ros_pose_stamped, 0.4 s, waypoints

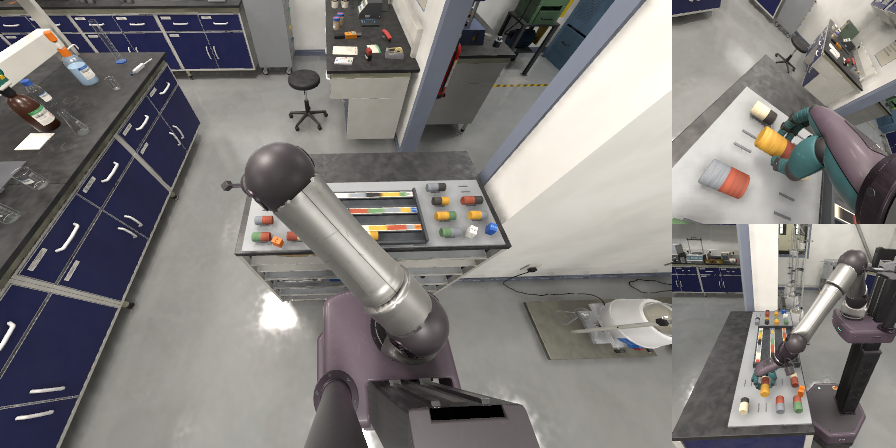R 555 381 101, 1 0 -100, 100 0 1, 29, tips 15 25 124, 23 69 125, 6 69 125, -10 41 57, -21 40 52. Base. Camera 10 154 796, 51 -2 -86, -4 -100 0
pose: {position: {x: 0.5554, y: 0.3812, z: 0.1006}, orientation: {x: 0.709, y: 0.706, z: 0.002, w: 0.002}}
gripper: {position: 0.0294}
thumb: {thumb_x: 0.0154, thumb_y: 0.0248, thumb_z: 0.1242}
index: {index_x: 0.0234, index_y: 0.0692, index_z: 0.1252}
middle: {middle_x: 0.0061, middle_y: 0.0691, middle_z: 0.1251}
ring: {ring_x: -0.0097, ring_y: 0.0408, ring_z: 0.0573}
little: {little_x: -0.0212, little_y: 0.0397, little_z: 0.0522}
base: {forward: 0.0000, left: 0.0000, turn_left: 0.000}

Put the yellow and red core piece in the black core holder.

pose: {position: {x: 0.5193, y: 0.2738, z: 0.1034}, orientation: {x: 0.709, y: 0.705, z: 0.001, w: 0.001}}
gripper: {position: 0.0150}
thumb: {thumb_x: 0.0183, thumb_y: 0.0542, thumb_z: 0.1139}
index: {index_x: 0.0217, index_y: 0.0540, index_z: 0.1206}
middle: {middle_x: 0.0055, middle_y: 0.0542, middle_z: 0.1197}
ring: {ring_x: -0.0098, ring_y: 0.0414, ring_z: 0.0566}
little: {little_x: -0.0212, little_y: 0.0407, little_z: 0.0513}
